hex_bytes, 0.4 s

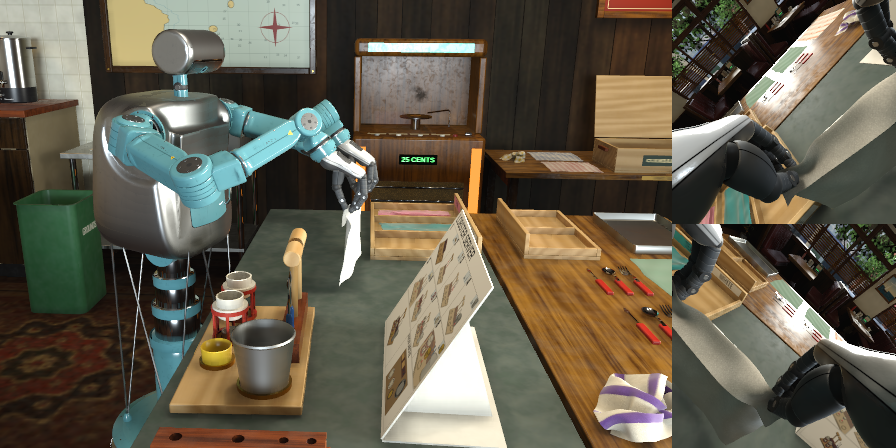R 35 387 1451, 0 100 0, 100 0 -9, 0, tips 16 38 124, 21 52 125, 5 53 124. L 68 394 1639, 1 100 -1, -98 1 18, 0, tips 16 -41 122, 21 -56 125, 4 -56 124. Base. Camera 601, 0 28 96, 100 -1 0

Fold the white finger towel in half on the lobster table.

9506A97408028028B6FFF8008008008008008008008008006EC9127098118008C2FFF800800800800800800800800800800800800
